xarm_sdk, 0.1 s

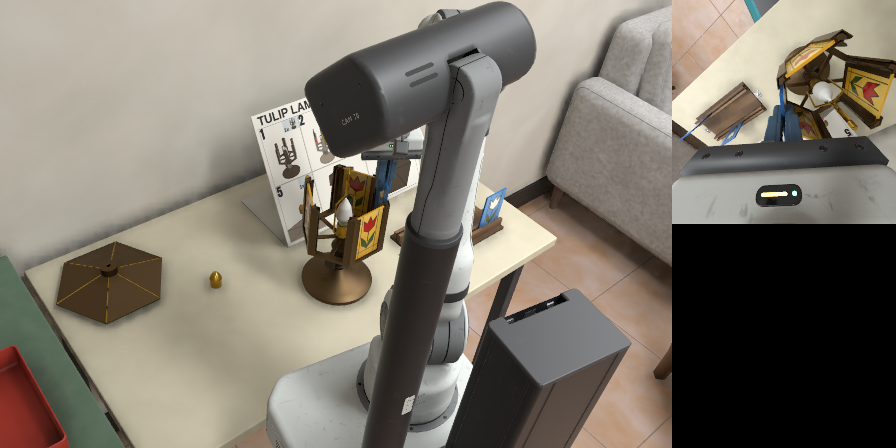R 411 -149 1003, 0 0 -100, 33 94 0, 4. Base. Camera -428 477 1826, 63 -40 -67, -47 -88 8
arm.set_servo_cartesian([411.1, -148.6, 1002.9, 179.7, -0.1, 160.7])
arm.set_gripper_position(28)
base.move(0.0, 0.0, 0.0)

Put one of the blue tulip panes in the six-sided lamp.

arm.set_servo_cartesian([411.0, -149.1, 986.4, 179.8, -0.1, 160.4])
arm.set_gripper_position(29)
